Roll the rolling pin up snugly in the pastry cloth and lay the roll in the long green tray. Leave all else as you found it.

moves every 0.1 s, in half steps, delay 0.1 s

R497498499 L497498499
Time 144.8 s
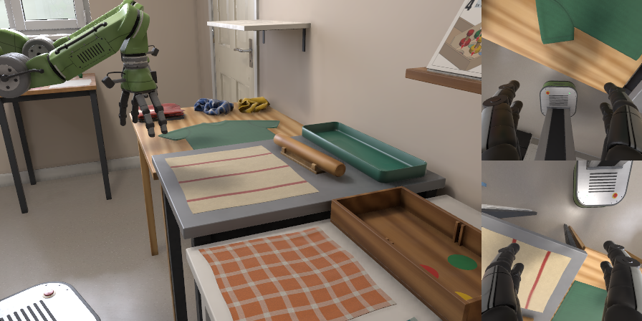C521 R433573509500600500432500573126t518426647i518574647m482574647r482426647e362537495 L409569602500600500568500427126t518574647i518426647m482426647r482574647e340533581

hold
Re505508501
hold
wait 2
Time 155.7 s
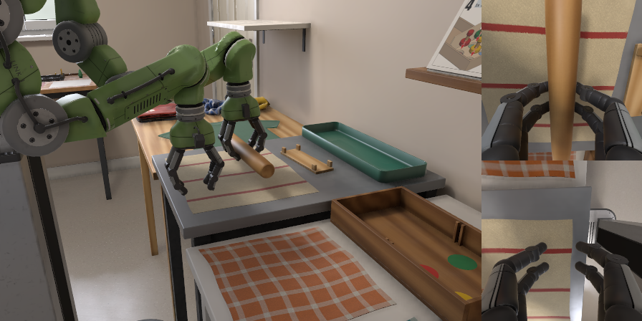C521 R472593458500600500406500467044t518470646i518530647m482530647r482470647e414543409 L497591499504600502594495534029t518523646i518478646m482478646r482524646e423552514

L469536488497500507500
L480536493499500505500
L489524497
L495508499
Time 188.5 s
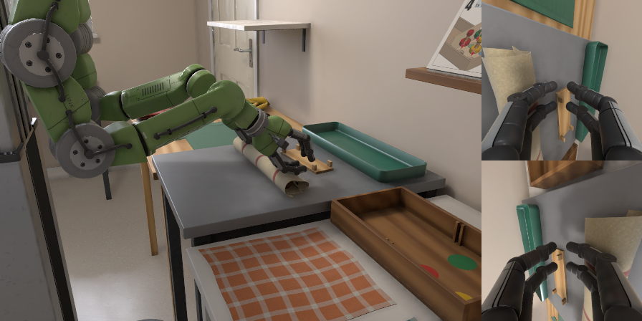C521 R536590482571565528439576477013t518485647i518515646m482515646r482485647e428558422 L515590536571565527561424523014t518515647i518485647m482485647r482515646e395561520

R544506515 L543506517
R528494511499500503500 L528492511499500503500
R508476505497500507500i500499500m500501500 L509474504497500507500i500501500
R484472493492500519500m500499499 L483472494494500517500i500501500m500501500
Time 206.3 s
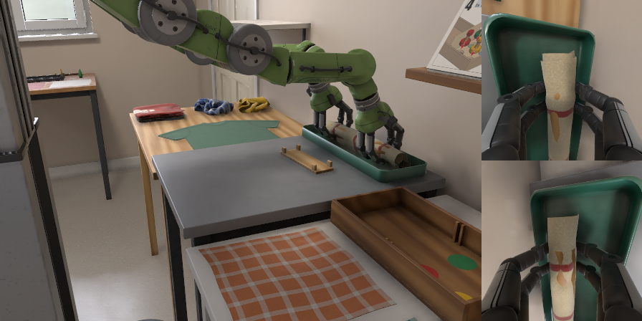C521 R592595504541590515416543468030t518479646i518525647m482527647r482477646e498521460 L572595558540590515585457532035t519523647i518472647m482471647r482523646e471526533

R481510495 L483510494
R488502496
hold
hold
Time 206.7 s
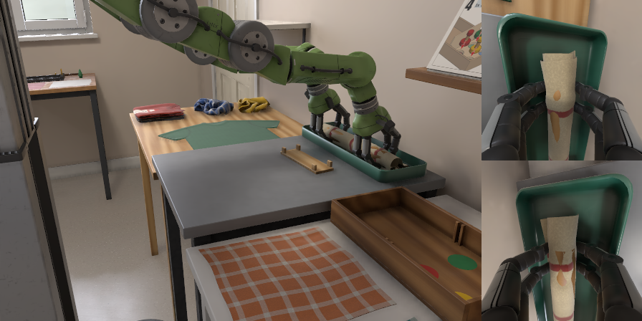C521 R589597503537592514414539468030t518479646i518525647m482527647r482477646e499520460 L569597557537592514586460532035t518523647i518472647m482471647r482523646e471526533

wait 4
R492492498i500473489 L493492497
R493488497t500512496i500479492m500477493r500520494 L493490497500500500500t500485494i500523492m500524492r500480493
Rt500499499i500494497m500492498r500504499 L496490498t500498498i500509497m500510497r500495498
R495490499t500489500i500507499m500505499r500491500 Lt500510499i500496499m500497499r500509500
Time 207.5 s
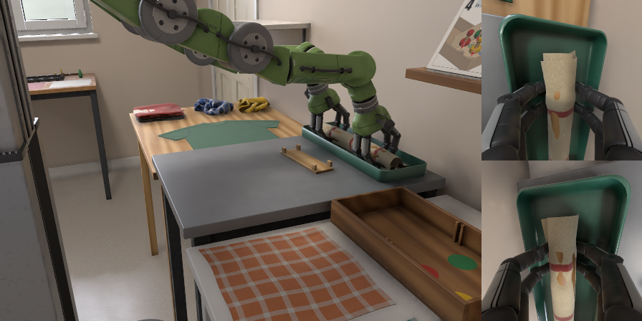C521 R589597503537592514414539468030t518479646i518525647m482527647r482477646e499521460 L569596557537592514586461532035t519523647i518472647m482471647r482523646e470526533

Rt500487500i500510499m500508499r500489500 L496494498t500511500i500493500m500494499r500511500
Rt500489500i500512500m500509500r500489500 L495494499t500511500i500491500m500492500r500511500
R493492497500500500500t500495500i500506500m500505500r500494500 L493492500t500505500i500495500m500495500r500506500
R490486494t500499500r500498500 L490486499t500501500i500497500r500502500
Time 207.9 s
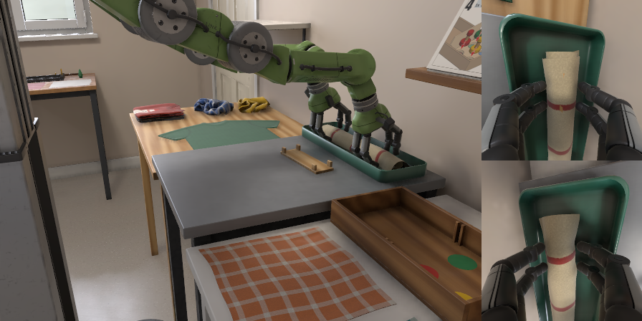C521 R589596503537592514414539468048t518467646i518531646m482532646r482468646e499520460 L569596557537592514586461532048t519533647i518468646m482468646r482532646e471526533

R486472492m500502500 L486472497t500499500
R481460492m500500501 L481462492
R476452491499500503500r500501500 L476452491499500503500
R468450489497500507500 L468448489497500507500
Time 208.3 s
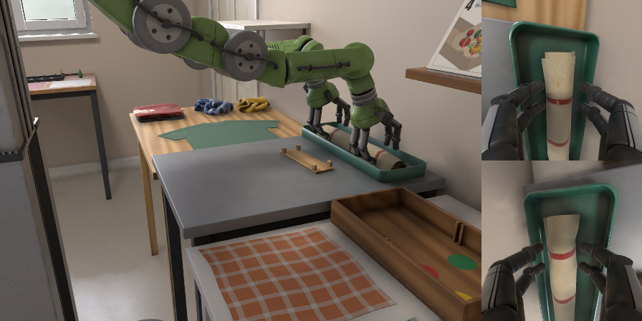C521 R587591503537592514414539468054t518465646i518535646m482536646r482464646e495525458 L568591557537592514586460532054t519535647i518465646m482465646r482535646e468529532

R460444484496500509500 L461442486496500509500
R452440482496500512500 L453440484495500515500
R447436481495500515500 L447438481494500517500
R449438481493500516500 L449440481495500515500
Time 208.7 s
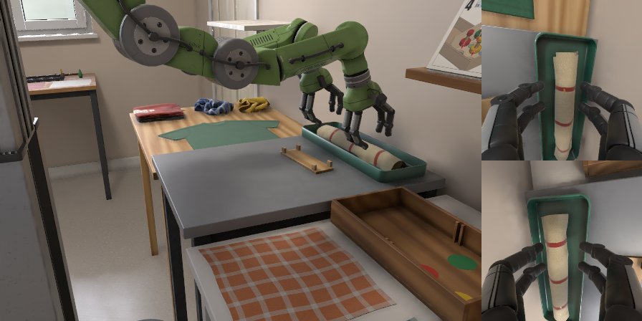C521 R580580500532594512412534468054t518465646i518535646m482535647r482465646e491528456 L560580554532594512588466533054t519535647i518465646m482465646r482535646e465532532

R467460487496500512500 L466462486497500511500
L487484494
R497498499
hold
